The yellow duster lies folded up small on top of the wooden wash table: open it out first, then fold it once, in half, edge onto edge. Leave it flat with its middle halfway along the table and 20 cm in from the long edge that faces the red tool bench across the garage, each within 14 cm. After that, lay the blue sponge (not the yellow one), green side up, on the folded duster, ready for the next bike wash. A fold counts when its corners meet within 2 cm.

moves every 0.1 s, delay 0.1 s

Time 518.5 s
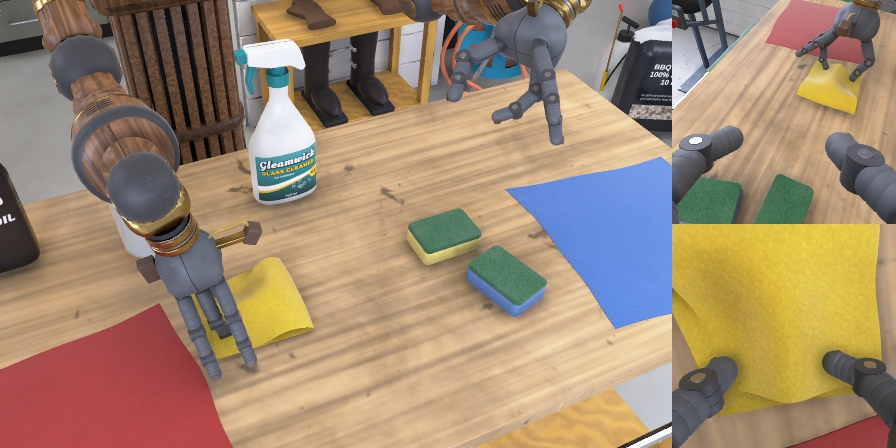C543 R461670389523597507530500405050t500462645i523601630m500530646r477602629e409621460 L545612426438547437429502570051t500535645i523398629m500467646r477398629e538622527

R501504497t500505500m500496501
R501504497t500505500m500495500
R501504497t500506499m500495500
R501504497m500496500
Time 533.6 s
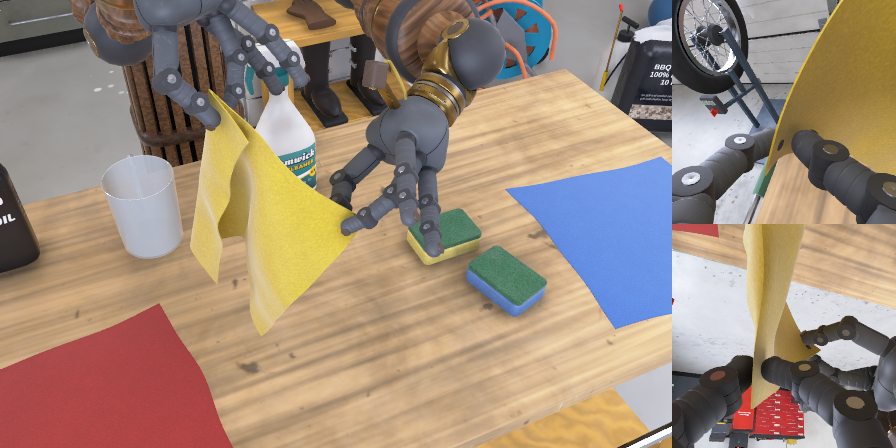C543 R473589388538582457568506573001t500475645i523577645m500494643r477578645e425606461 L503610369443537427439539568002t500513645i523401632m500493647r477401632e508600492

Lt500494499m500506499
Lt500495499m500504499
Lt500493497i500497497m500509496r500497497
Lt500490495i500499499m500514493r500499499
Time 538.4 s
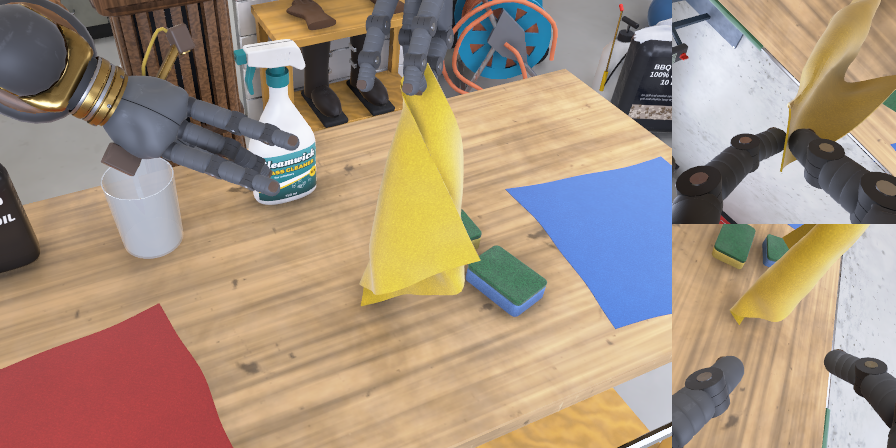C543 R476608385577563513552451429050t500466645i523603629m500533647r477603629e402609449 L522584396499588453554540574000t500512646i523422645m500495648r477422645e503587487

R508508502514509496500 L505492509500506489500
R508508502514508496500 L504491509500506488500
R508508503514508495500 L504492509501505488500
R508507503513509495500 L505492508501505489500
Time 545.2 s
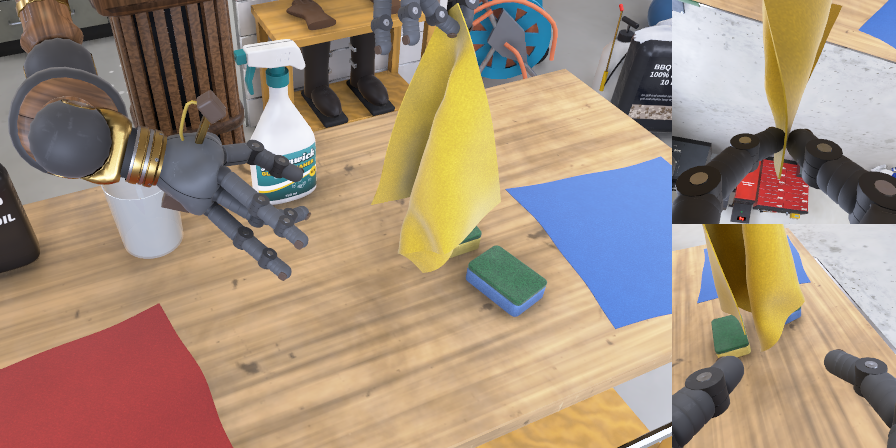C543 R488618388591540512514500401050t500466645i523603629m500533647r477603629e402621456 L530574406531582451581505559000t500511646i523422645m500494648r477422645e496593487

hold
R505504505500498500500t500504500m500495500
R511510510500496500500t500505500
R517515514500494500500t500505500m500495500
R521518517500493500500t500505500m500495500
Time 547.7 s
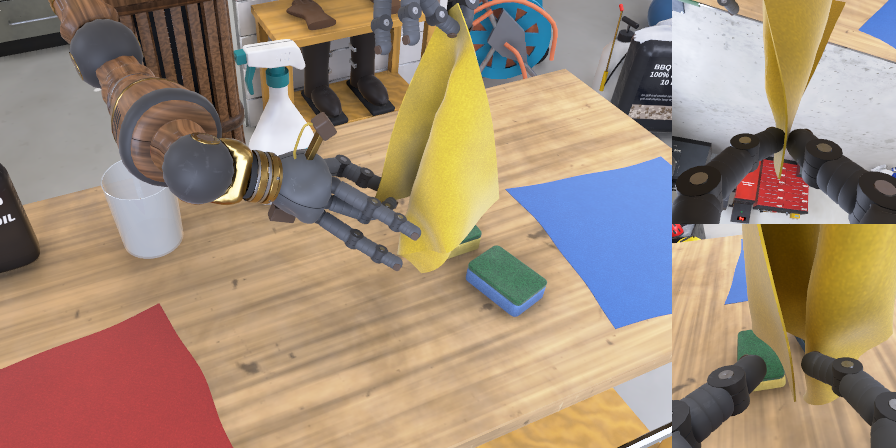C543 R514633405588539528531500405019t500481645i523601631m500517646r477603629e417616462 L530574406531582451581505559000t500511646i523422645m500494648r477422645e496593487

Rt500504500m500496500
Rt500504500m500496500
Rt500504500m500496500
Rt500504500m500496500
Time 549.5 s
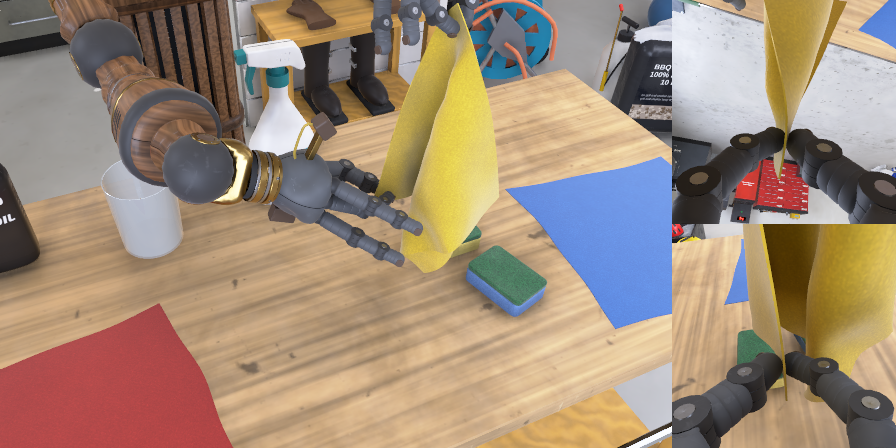C543 R514633405588539528531500405000t500490646i523591639m500506648r477594637e417616462 L530574406531582451581505559000t500511646i523422645m500494648r477422645e496593487

Ri500496502r500494504
Ri500498501
R499499499i500497502r500496502 L500500500500499501500t500486493m500522488
R497497496499502500500i500495503r500496502 L501502498499497504500t500487494m500521489
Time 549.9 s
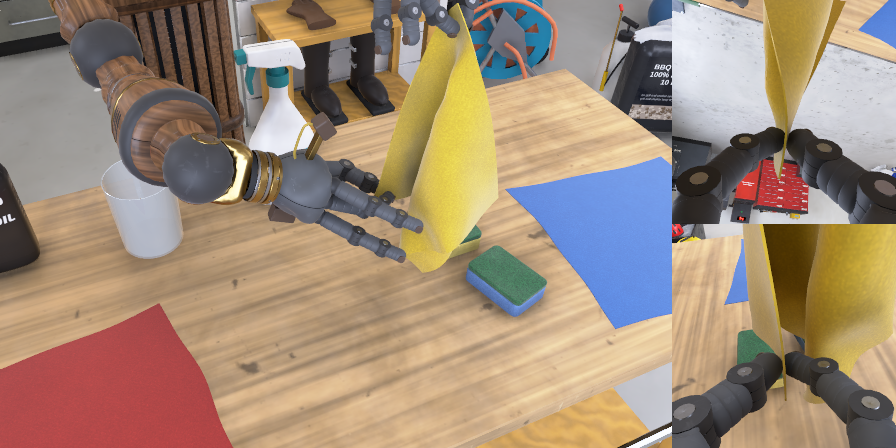C543 R513633405588539528531500405000t500490646i523588641m500506648r477587641e417616461 L530575406530582452580505559000t500511646i523422645m500494648r477422645e496593487

R495495492499504501500i500496502r500496502 L501503495498495507500t500488495m500520490
R494494488499504501500i500499501r500496502 L502504492497492510500
R493492485499505501500i500499501r500496502 L503505491497490513500t500489495m500519490
R492491484498506501500i500499500r500496502 L503507491497490514500
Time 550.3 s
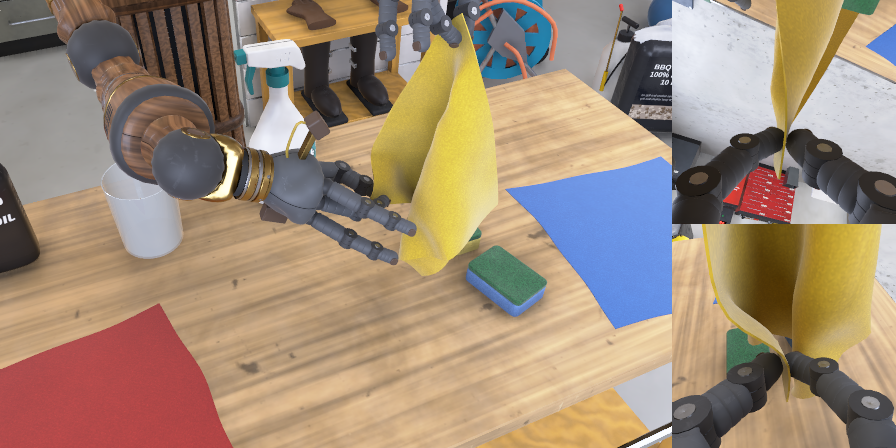C543 R511630400589541522524499403000t500490646i523585642m500506648r477582643e416616460 L530577403524584452571519568000t500511646i523422645m500494648r477422645e499590487

R492491485498505501500i500503498r500497501 L503507491496490513500m500519491
R492491485498505501500i500502498r500497501 L503506491496489513500
R492491485498506501500i500499500r500497501 L503505491497489514500
R491492485498506501500 L502506491497490514500
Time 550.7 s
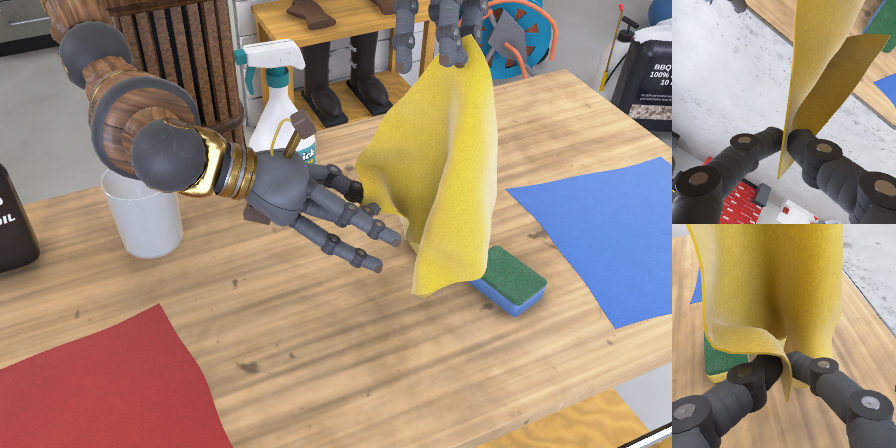C543 R507627393589543513516496401000t500490646i523585642m500506648r477578645e414616459 L532580399514586451553535577000t500510646i523422645m500494649r477422645e504588488

R492492485498505501500i500496502 L502506491496490513500
R492491485499505501500i500495502 L503506490496490513500
R492491485499506501500 L503506491497490513500m500518491
R492492485498506501500i500496501 L503506491497490513500
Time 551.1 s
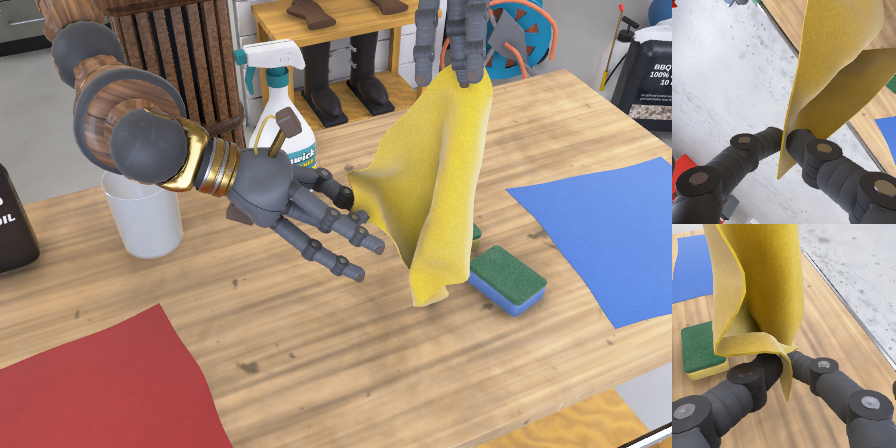C543 R504623386589545505508494400000t500490646i523579644m500506648r477578645e412615457 L533583394505585448532548582000t500510646i523422645m500494649r477422645e507586488

R492492485498506501500 L503507491496490513500
R492491485498506501500 L502507491496490514500
R492491485498505501500 L502507491496489514500
R492491485498505501500 L503506491497489513500
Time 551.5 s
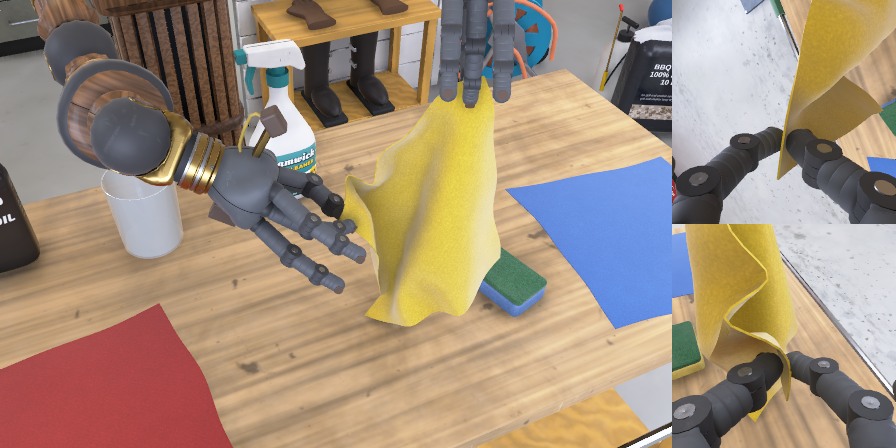C543 R500620379589546496500491400000t500490646i523577645m500506648r477578645e410613455 L534586390496583444508556582000t500510646i523422645m500493649r477422645e510585489

R492492485498506501500 L503507491497490513500
R492492485499506501500 L502506491496490513500
R492492485499505502500 L502506491496490513500
R493491485498505501500 L503507491497490513500
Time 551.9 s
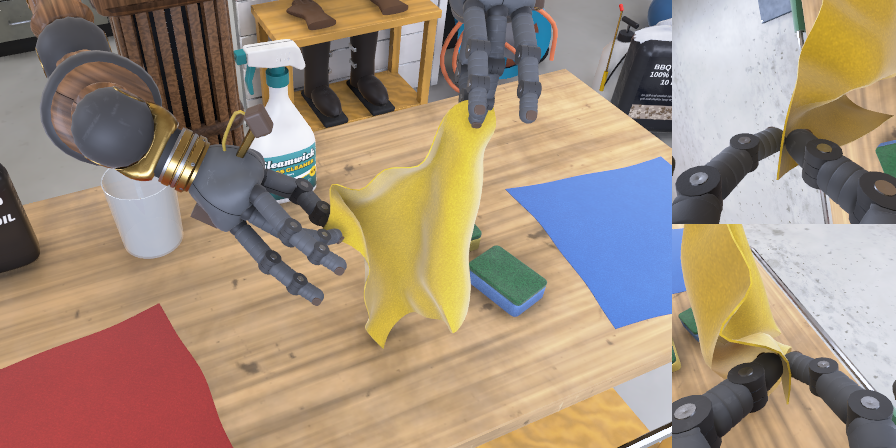C543 R497617372587548488492489401000t500490646i523577645m500506648r477578645e409611453 L534589385489578439483559579000t500510646i523422645m500493649r477422645e513586490

R493491485498506501500 L503507491497490513500
R492492485498506501500 L502507491496489513500
R492491485498506501500 L502507492496489514500
R491491485498506501500 L502507492496490514500
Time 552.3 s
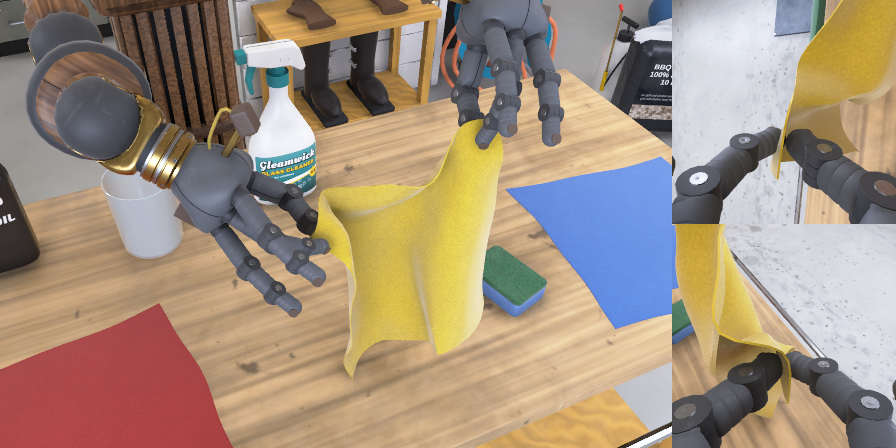C543 R493613364585548479483486402000t500490646i523577645m500506648r477578645e408608451 L535593381484572433459557571000t500510646i523422645m500493649r477422645e514588491

R492491485498505501500 L503506491497490513500
R492492485498505502500 L503507491497490513500
R492491485498506501500 L502506491496489513500
R492492485499506501500 L502507491496489513500
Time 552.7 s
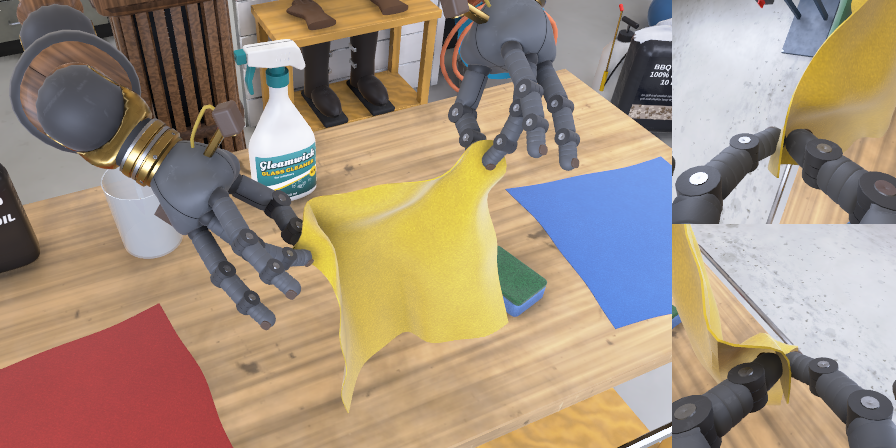C543 R490609357582549470475483405000t500490646i523577645m500506648r477578645e407605449 L537596377481565427437549560000t500510646i523422645m500493649r477422645e515590492

R493492485499506501500 L502506491496490513500
R492491485498506501500 L502507491497490513500
R492492485498505501500 L502508491497490513500
R492491485498505501500 L501507491497489513500
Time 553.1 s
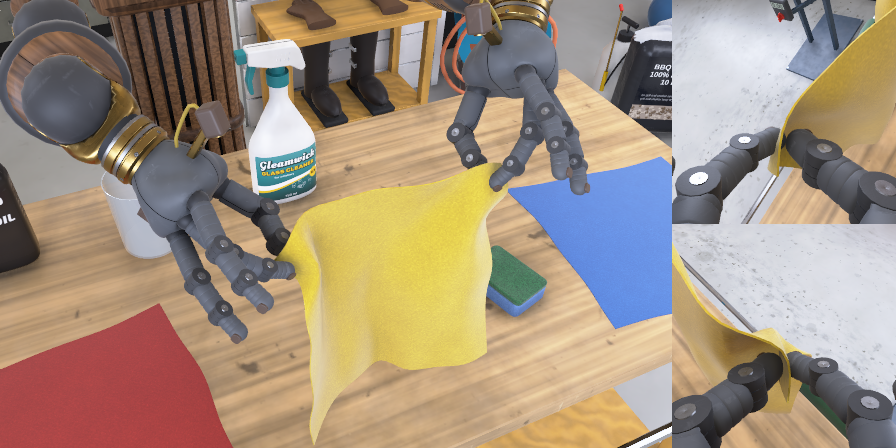C543 R486606350578550463468481407000t500490646i523577645m500506648r477578645e407600447 L538599372481558421420537547000t500510646i523422645m500493649r477422645e516592493

R493491486498505502500 L501506492497490513500
R494494489498505501500 L501505493497492511500
R495494491499504501500 L502504495497494508500
R497496494 L501503497498495505500
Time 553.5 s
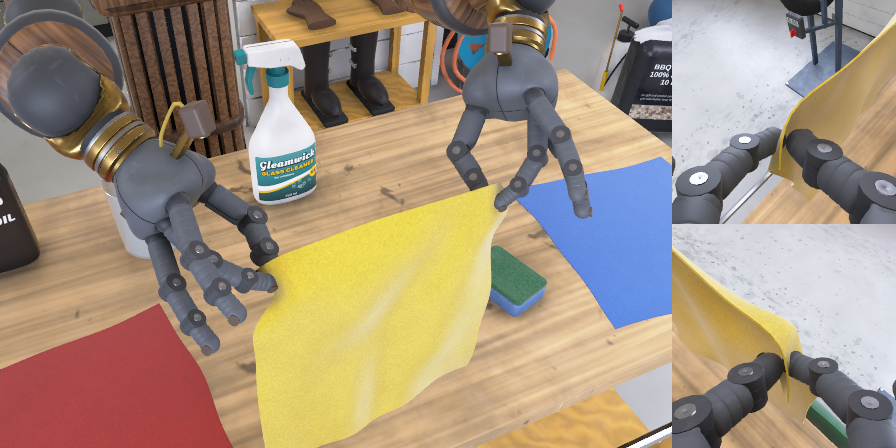C543 R484604345575550456462478410000t500490646i523577645m500506648r477577645e407596446 L538601369482551416409525534000t500511646i523422645m500494648r477422645e515594493

R498496496499502500500 L500501498499497503500
R498499498 L500500499
hold
hold
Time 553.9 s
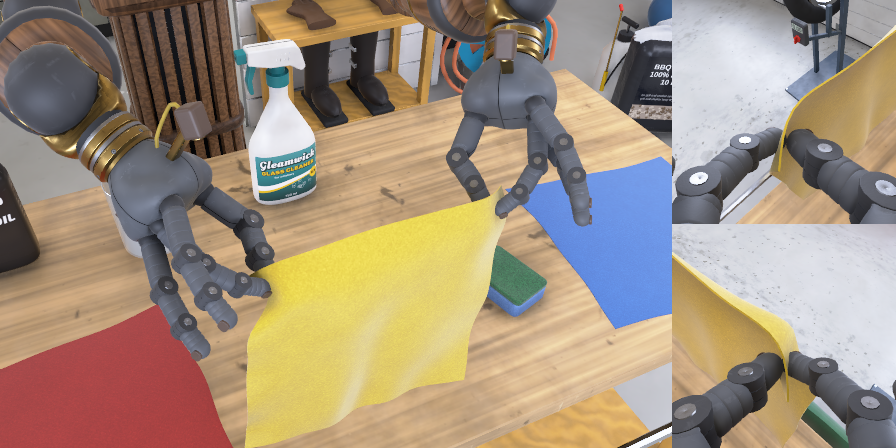C543 R483603343574550455461478411000t500490646i523577645m500506648r477577645e407596446 L538602368483550415408522532000t500511646i523422645m500494648r477422645e515595493

hold
hold
hold
R499499501
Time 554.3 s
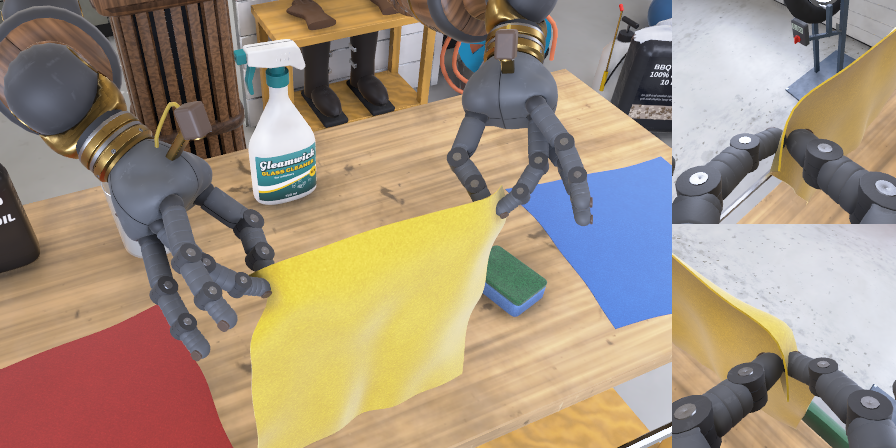C543 R483603343574550455461478411000t500490646i523577645m500506648r477577645e407596446 L539602368483550415408523532000t500511646i523422645m500494648r477422645e515595493

hold
hold
hold
hold
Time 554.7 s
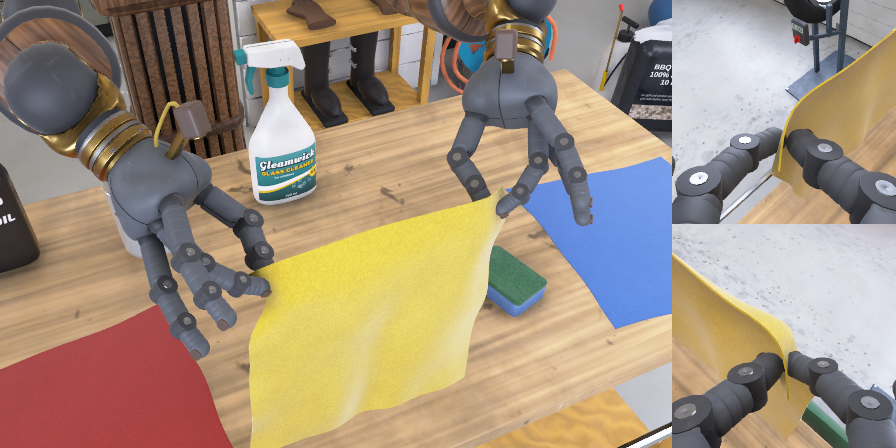C543 R483603344574550455461478411000t500490646i523577645m500506648r477578645e407596446 L539602368483550415408523532000t500511646i523422645m500494648r477422645e515595493

hold
hold
hold
hold
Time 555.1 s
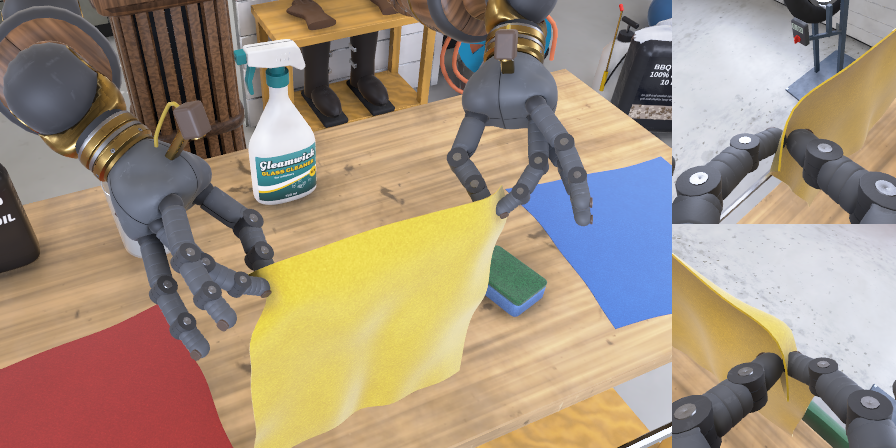C543 R483603344574550455461478411000t500490646i523577645m500506648r477578645e407596446 L539602368483550415408523532000t500511646i523422645m500494648r477422645e515595493

hold
hold
hold
hold
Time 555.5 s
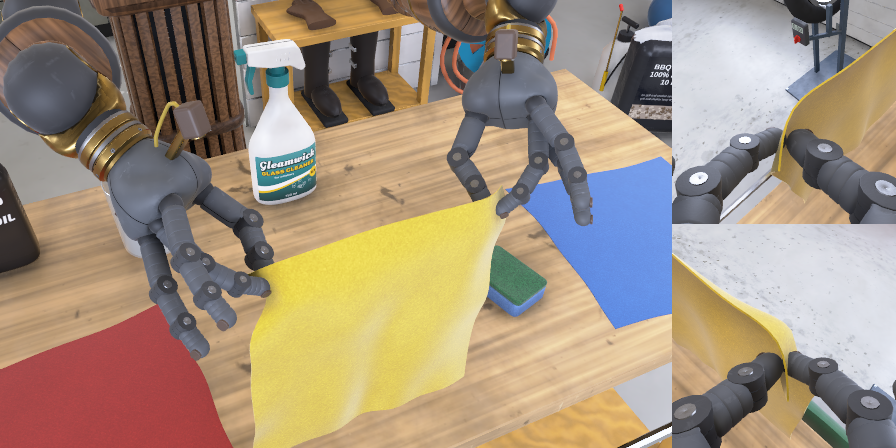C543 R483603344574550455461478411000t500490646i523577645m500506648r477578645e407596446 L539602368483550415408523532000t500511646i523422645m500494648r477422645e515595493

hold
hold
hold
hold
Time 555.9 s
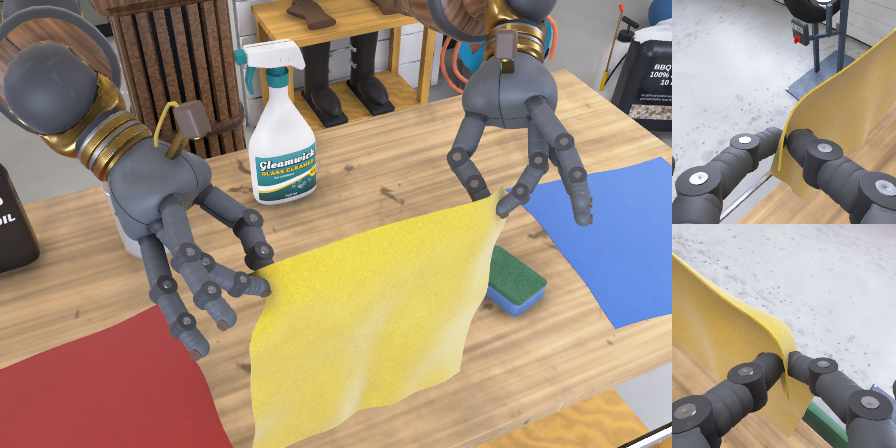C543 R483603344574550455461478411000t500490646i523577645m500506648r477577645e407596446 L539602368483550415408523532000t500511646i523422645m500494648r477422645e515595493

hold
hold
hold
hold
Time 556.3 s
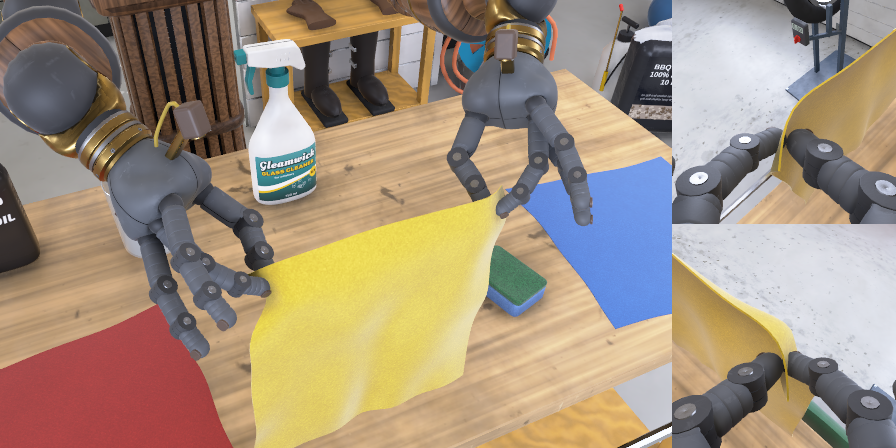C543 R483603344574550455461478411000t500490646i523577645m500506648r477578645e407596446 L539602368483550415408523532000t500511646i523422645m500494648r477422645e515595493

hold
hold
hold
hold
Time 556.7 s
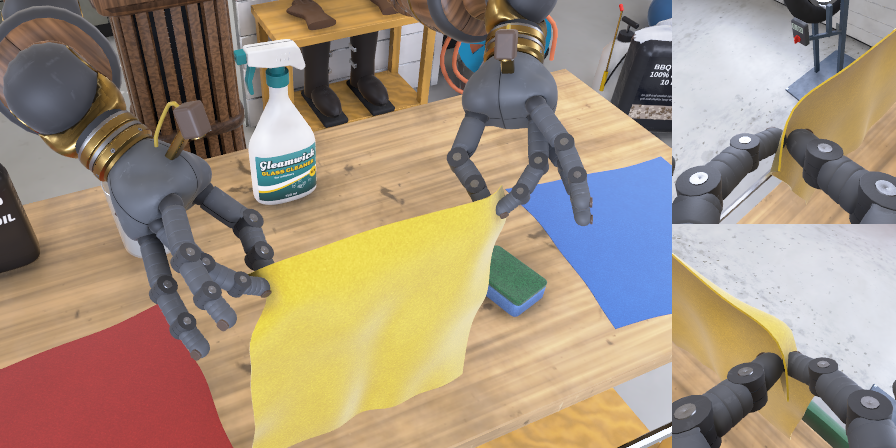C543 R483603344574550455461478411000t500490646i523577645m500506648r477577645e407596446 L539602368483550415408523532000t500511646i523422645m500494648r477422645e515595493

hold
R499500501500499500500 L500500501
R498507503501497502500 L499507503501502499500
R497516505501495504500 L498516505503504498500
R495524508501492506500 L497525509505506498500
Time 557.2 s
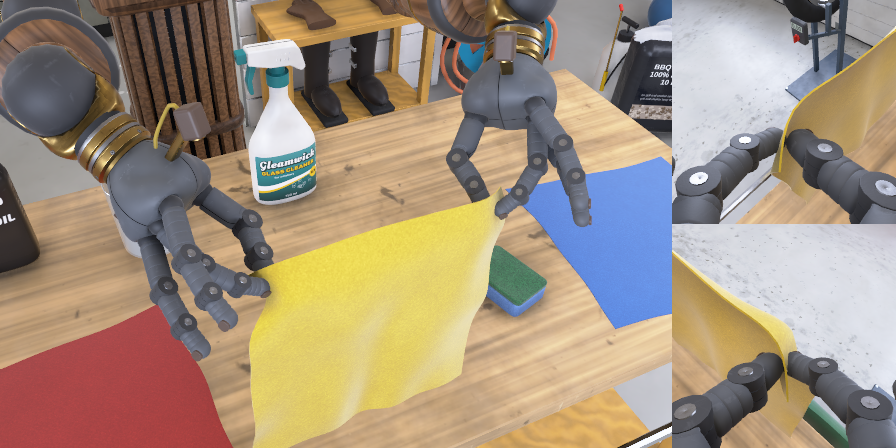C543 R483605344574552458464478409000t500490646i523577645m500506648r477578645e406596445 L538604369482551416409523534000t500511646i523422645m500494648r477422645e515596494

R493530513502490508500 L495530514506507497500
R491529517503489510500 L493529519507508496500
R490526521503489511500 L491526522507509495500
R489524523503489511500 L490524524507509495500
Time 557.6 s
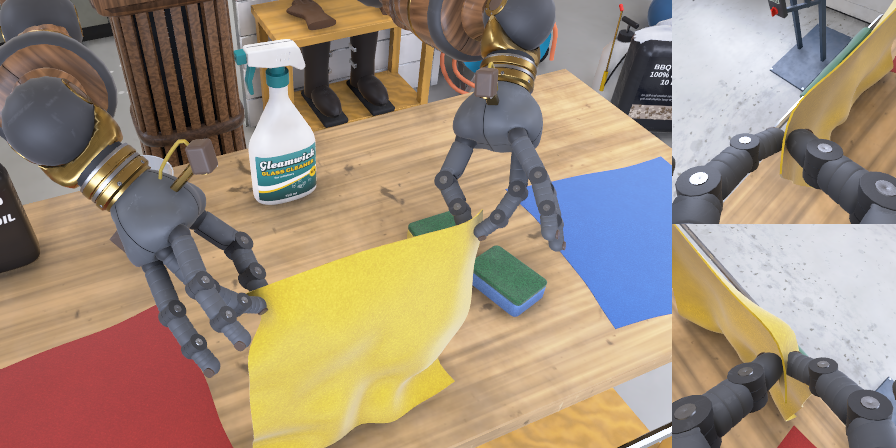C543 R480618351572563470481477405000t500490646i523577645m500506648r477577645e405599446 L536617375476560424415524546000t500511646i523422645m500494648r477422645e515603496

R490525525503490511500 L489525525507509496500
R489525525503491511500 L489525525507508496500
R490525525504492510500 L489526525507506496500
R490524525504494509500 L488525525506505496500
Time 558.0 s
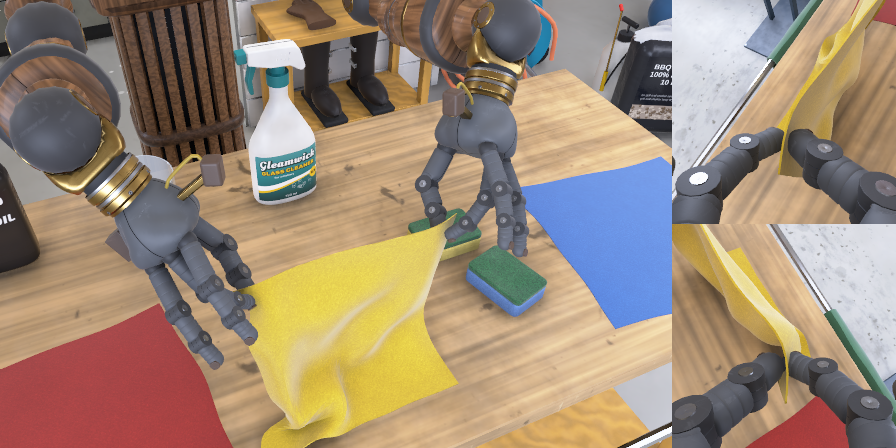C543 R475629362564575483499479402000t500491646i523577645m500506648r477577645e404606449 L531628387472569434423524559000t500511646i523422645m500494648r477422645e513614501

R489524526504494509500 L488524525506504496500
R489524526504494509500 L488524525506504496500
R490524525504494509500 L488524525505504496500
R490525525504495510500 L488525525505504495500
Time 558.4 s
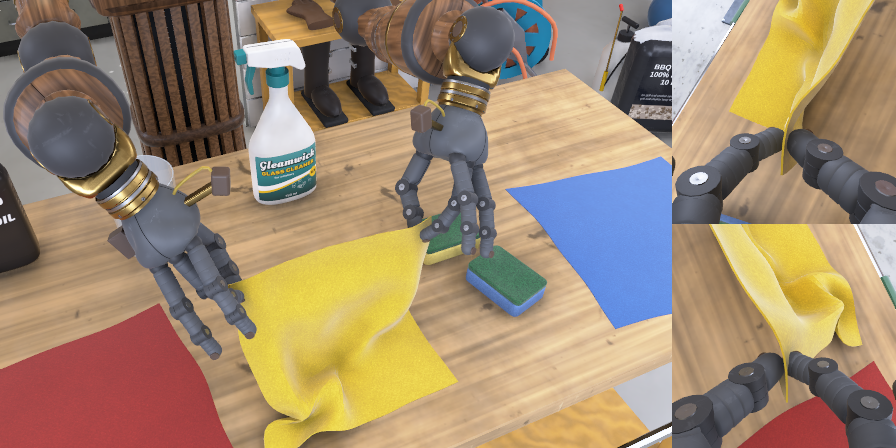C543 R470641373554584493510486402000t500491646i523577645m500506648r477577645e404615453 L526640398472576442428524565000t500511646i523422645m500494648r477422645e509626507

R490525525504495510500 L488525525505504495500
R490525525503495510500 L488525525503503495500
R489525526503495511500 L489525526502502495500
R489525526503495511500 L488525526502502495500
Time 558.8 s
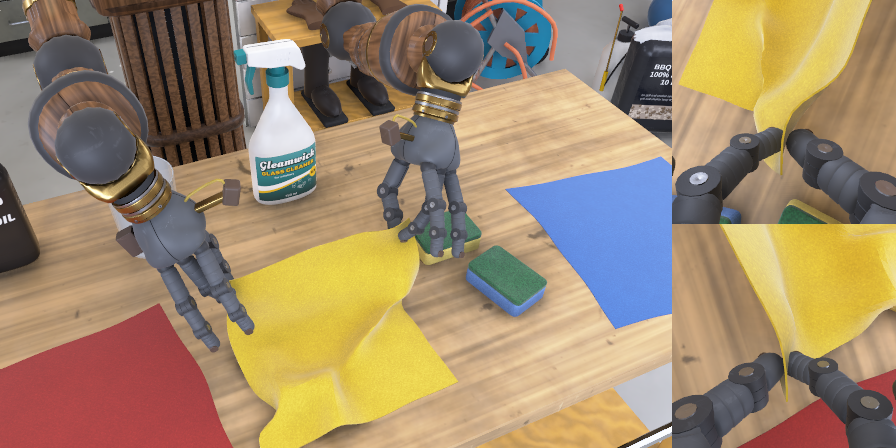C543 R465652384541591501519493402000t500491646i523577645m500506648r477577645e406623459 L521651409476581447433526570000t500511646i523422645m500494648r477422645e502637515

R490524525503495511500 L488525525502503495500
R490524526503495511500 L488525525502502495500
R490523525502495512500 L489524526501502496500
R491519522500496511500 L490519523500502497500
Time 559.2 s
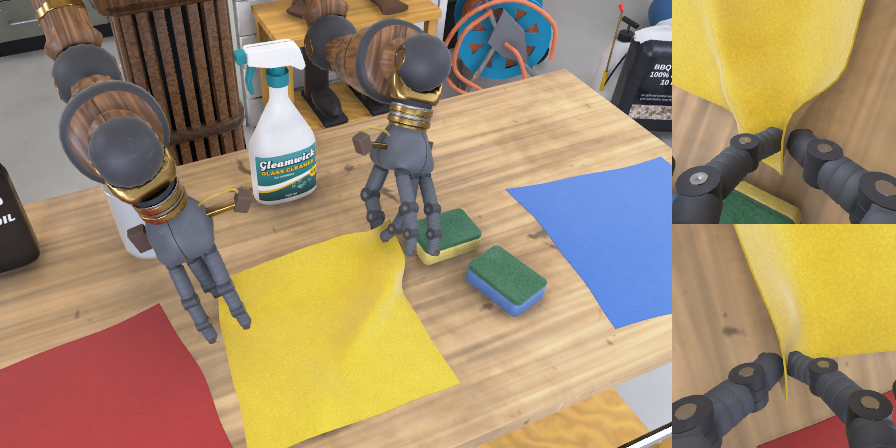C543 R460663396525597508527501404000t500491646i523577645m500506648r477577645e408629466 L516662420481584450438529573000t500511646i523422645m500494648r477422645e495646525

R493514519499497509500 L492514518500501497500
R495510514500498506500 L493510513500501498500
R496507509500499505500 L495508509500501498500
R498504505500499503500 L498504505
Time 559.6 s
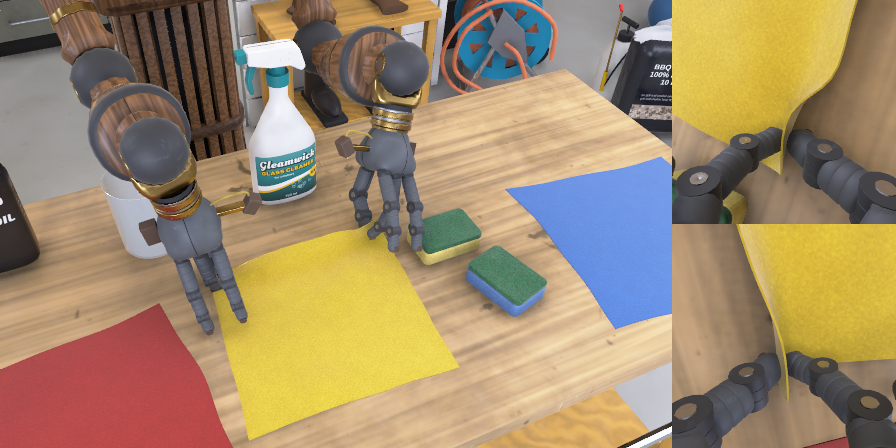C543 R457669403513599508530503405000t500491646i523577645m500506648r477577645e410633472 L512668428483585450440532574000t500511646i523422645m500494648r477422645e490651531

hold
hold
hold
hold
hold
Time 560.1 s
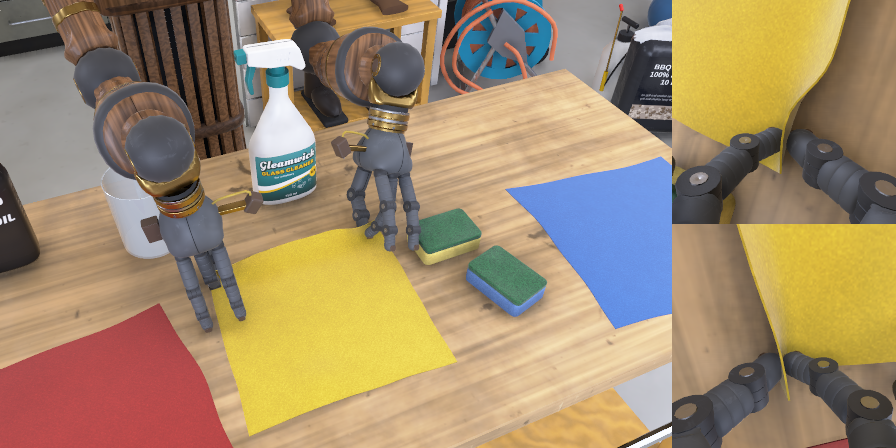C543 R456669404511599508531504405000t500491646i523577645m500506648r477577645e411633473 L512669429484585450441532574000t500511646i523422645m500494648r477422645e490651531

L499500499
hold
L500500499
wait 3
R501495497500500497500 L502492495501500501500
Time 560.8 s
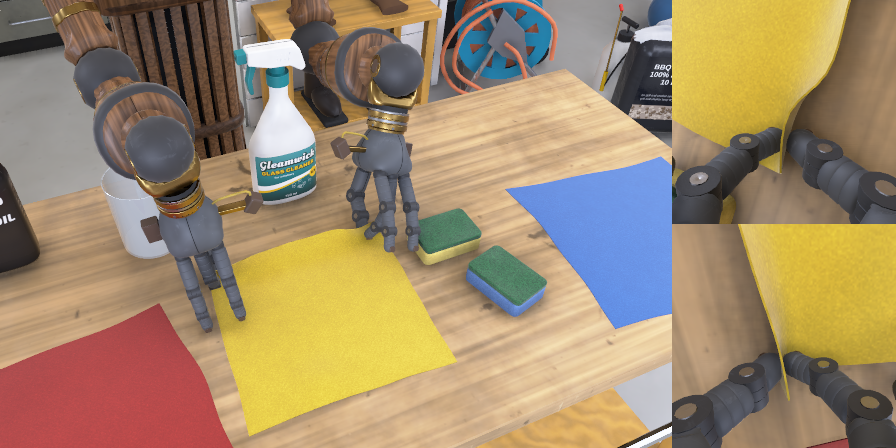C543 R456669404511599508531504405000t500491646i523577645m500506648r477577645e411633472 L512669428484585450441532574000t500511646i523422645m500494648r477422645e489651531

R502486493501501493500 L504483489502501502500
R503477487501502490500 L506476483504501503500
R504472483500503488500 L508472478505501503500
R506470479498505487500 L510470476505500503500
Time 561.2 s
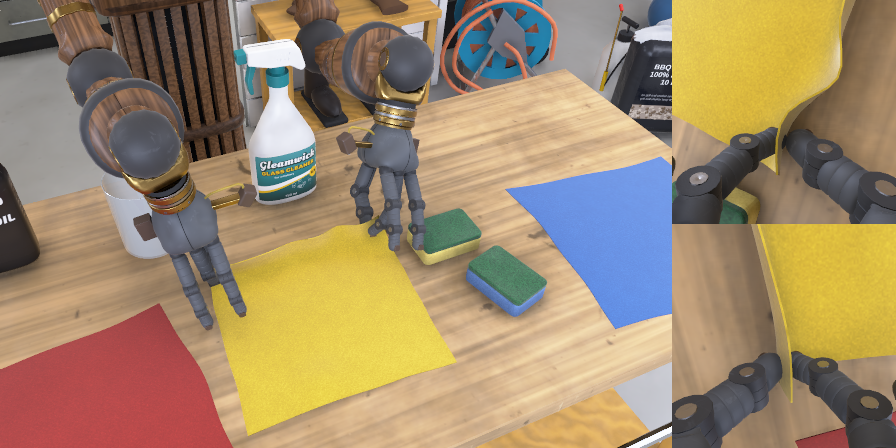C543 R458662400522597508529501404000t500491646i523577645m500506648r477577645e407631467 L514661423480586454440527576000t500511646i523422645m500494648r477422645e495643520

R507472477496506487500 L510471475504499504500
R509474474495508487500 L510474473503497505500
R509478472496510487500 L511478471502495506500
R509485470497511488500 L511484469499492507500
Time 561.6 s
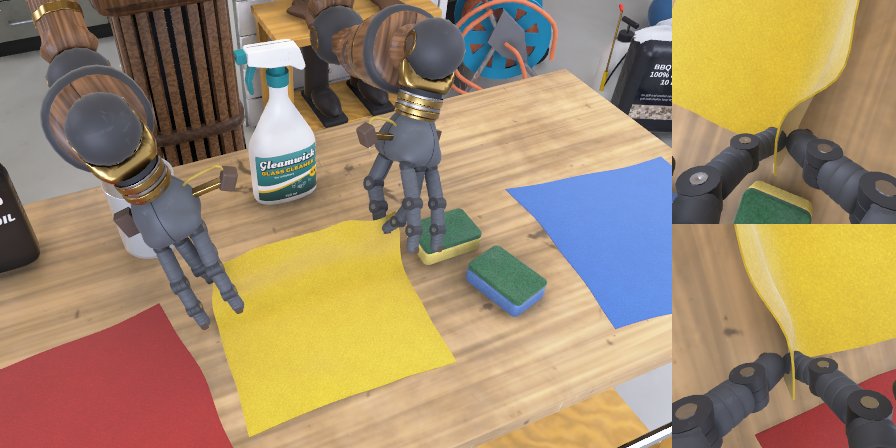C543 R462650389541591499518491402000t500492646i523577645m500506648r477577645e403627461 L518650411475587458437518575000t500511646i523422645m500494648r477422645e503629507

R509493470499513489500 L511491470496488508500
R509500474500513490500 L510500475494487508500
R507506479501512490500 L508507480493487508500
R506511483501512490500 L507512483492487509500
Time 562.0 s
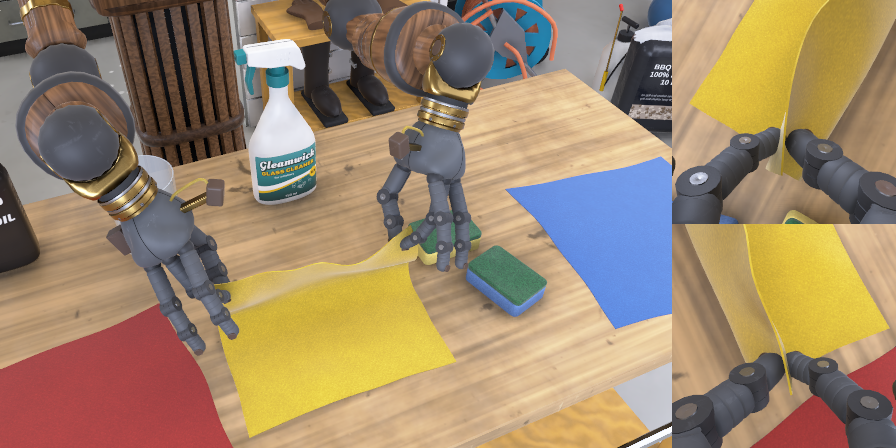C543 R466648376554583489498489401000t500492646i523577645m500506648r477577645e401624458 L523647398473582450423513563000t500511646i523422645m500494648r477422645e507623504

R505514483501512490500 L506515484492487509500
R505516484501512490500 L506516484492487509500
R506517483501512490500 L506517484492488508500
R507522481500510492500 L508522482493490506500
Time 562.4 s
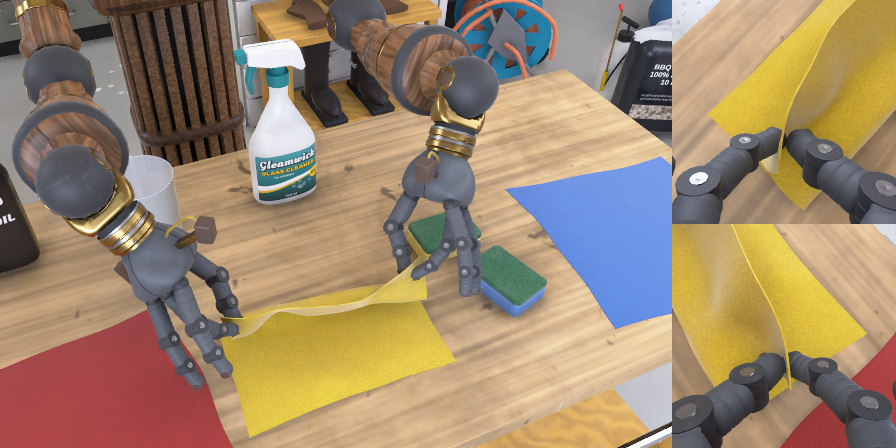C543 R469654368563575481479493403000t500491646i523577645m500506648r477577645e399625458 L526653391473572436411508545000t500511646i523422645m500494648r477422645e508625506

R508524479500507494500 L509525479494492505500
R508523481500504496500 L508523481496494504500
R506519485500503497500 L506519485497495502500
R504514490500503498500 L504514490497497501500
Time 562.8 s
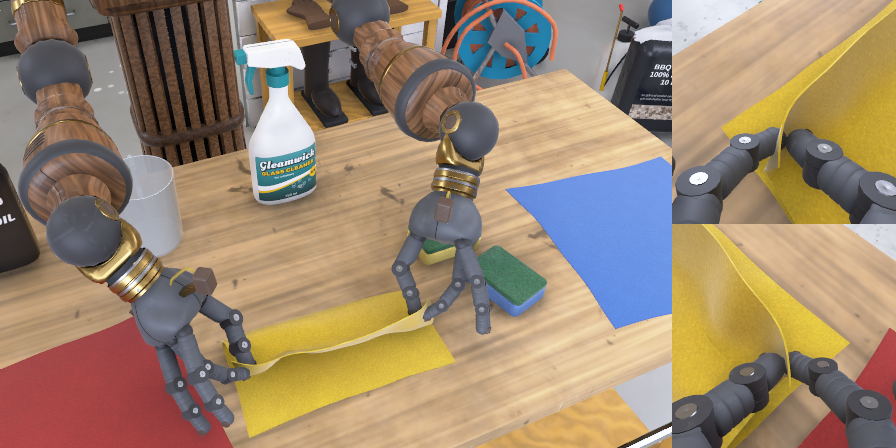C543 R472665360567570475469496405000t500491646i523577645m500506648r477577645e401617453 L529664382476565428406504535000t500511646i523422645m500494648r477422645e510619502

R503509494 L502509494498498501500
R502504498 L502504497
hold
R500500500
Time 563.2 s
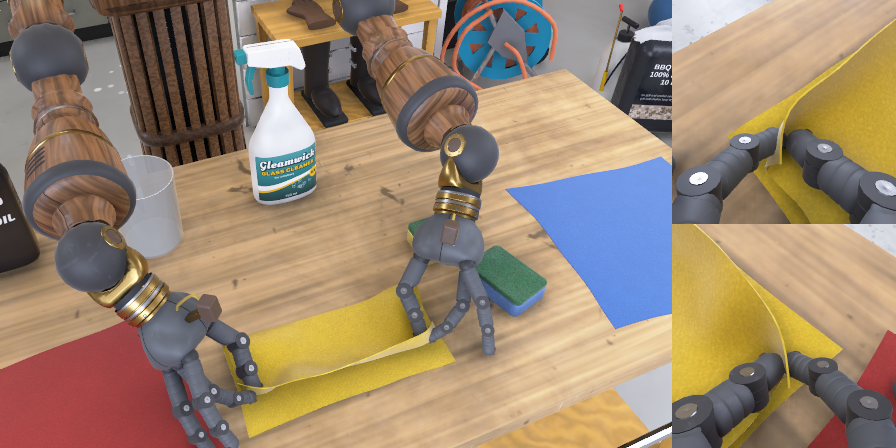C543 R473668357568569474467496406000t500491646i523577645m500506648r477577645e402612451 L530667379477563426405503532000t500511646i523422645m500494648r477422645e511615500

hold
hold
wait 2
L500499501
hold
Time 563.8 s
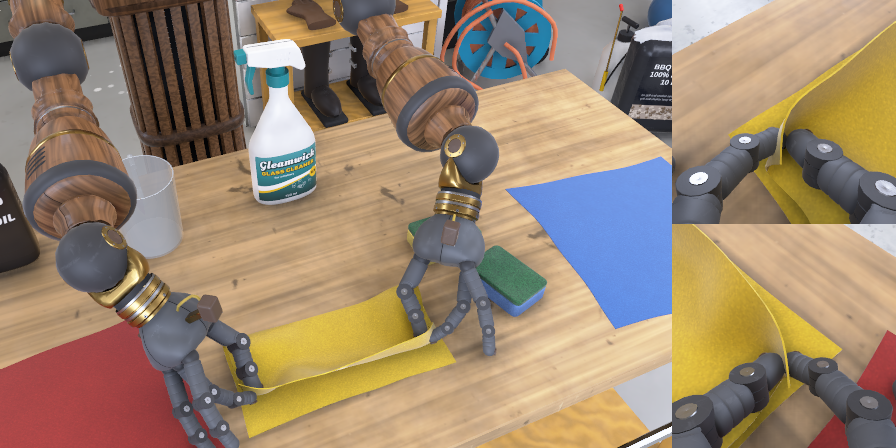C543 R473668357568569474467496406000t500491646i523577645m500506648r477577645e402612451 L530667379477563426405503532000t500511646i523422645m500494648r477422645e511615500

hold
L500499501
hold
hold
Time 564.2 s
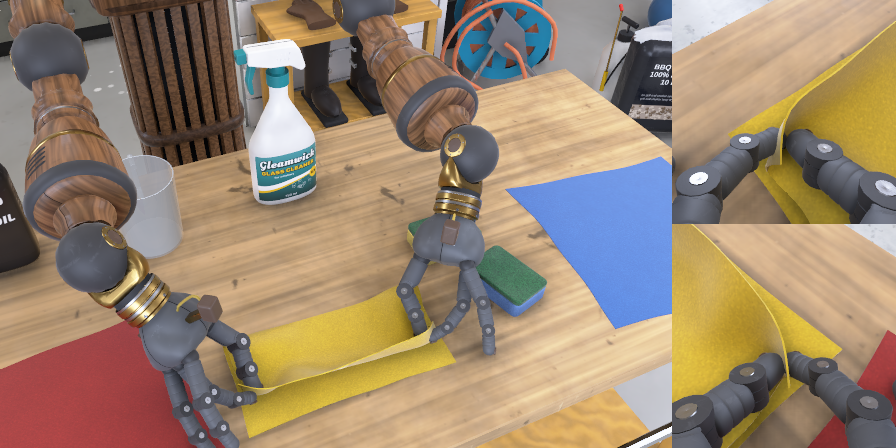C543 R473668357568569474467496406000t500491646i523577645m500506648r477577645e402612451 L530667380477563426406503533000t500511646i523422645m500494648r477422645e510616501

hold
Rt500507496i500504499m500488493r500504498 Lt500493496i500496498m500513493r500496498
Rt500496499i500511495m500501497r500514492 Lt500503499i500487493m500499497r500487493
Rt500486499i500516491m500514498r500517490 Lt500512499i500486492m500486498r500486492
Rt500485500i500518489m500516499r500515491 Lt500514500i500481487m500483499r500481487
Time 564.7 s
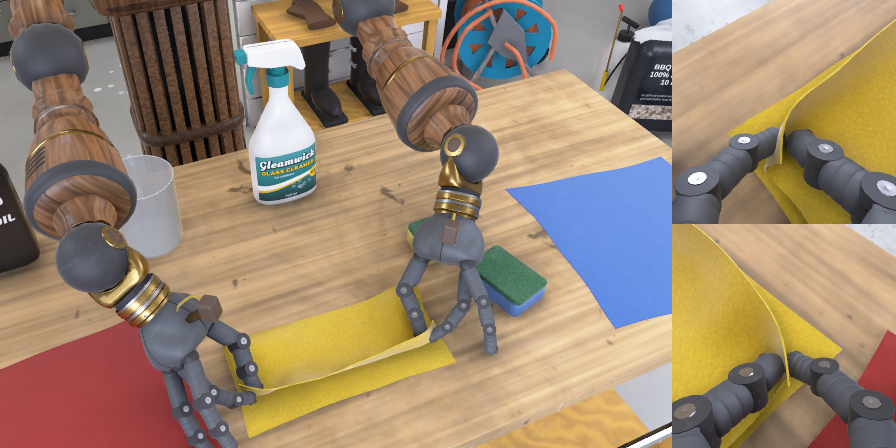C543 R473668357568569474467496406001t500489645i523584642m500508647r477586641e402612451 L530667380477563426405503533002t500512645i523415642m500493647r477415642e510616501

Rt500487500i500515489r500511493 Li500487491
Rt500493500i500510492r500508494 Lt500506500i500490492r500490492
R500499500500500499500i500505496r500505495 Lm500498500
hold
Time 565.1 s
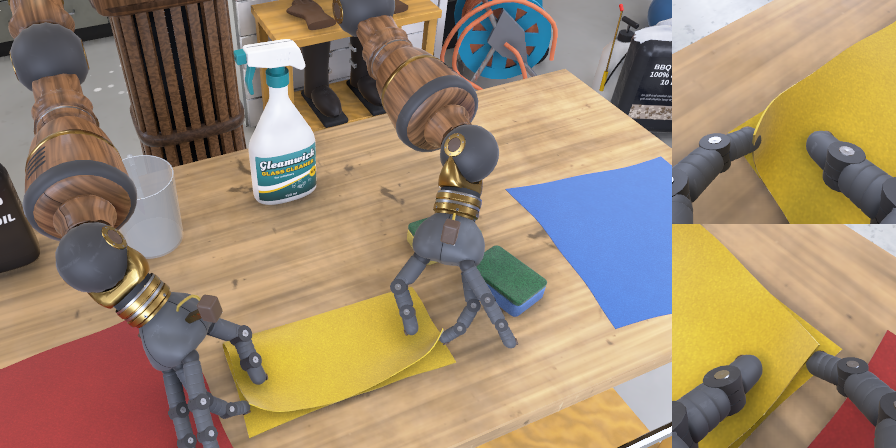C543 R473668357568569474467496406029t500476645i523601630m500523647r477600631e402612451 L530667380477563426405503532030t500524645i523399631m500477647r477399630e510616501

Rr500504496
Rr500502498
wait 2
R492493498t500494500m500506500r500502498 L506493504t500506500m500494500
R484486496t500488500m500512500r500505495 L514486507t500513500m500488500
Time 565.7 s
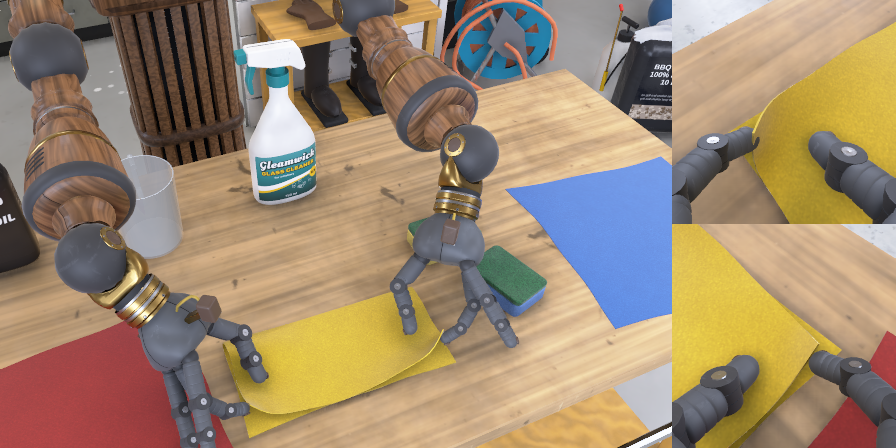C543 R473668357568568474467497406031t500475645i523603629m500523647r477597634e401613451 L530667380477563426406503533030t500525645i523399631m500477647r477398629e511616501

R477478495 L520478512
R472473496500501501500t500492500 L522472516501498500500t500508500
R470471500500503505500 L522470519504494499500m500497500
R470469503500505509500 L519469519506491498500
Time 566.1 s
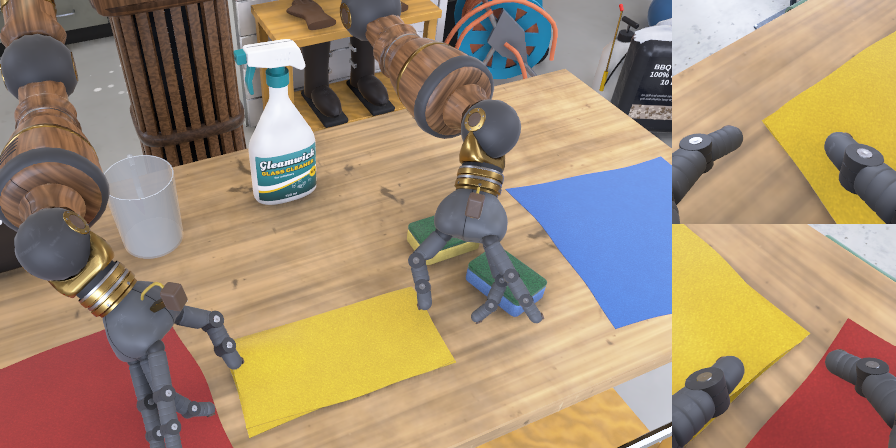C543 R462658355567569473466496406053t500464645i523603629m500535647r477598633e394620452 L540657385479564426405503530053t500536645i523399631m500466647r477398629e514621506

R471469504499506509500 L515474517505492498500
R471470504499506509500 L512479514504493498500
R471470504500506509500 L510482512504494498500
R473470504500506508500 L509483511504495499500
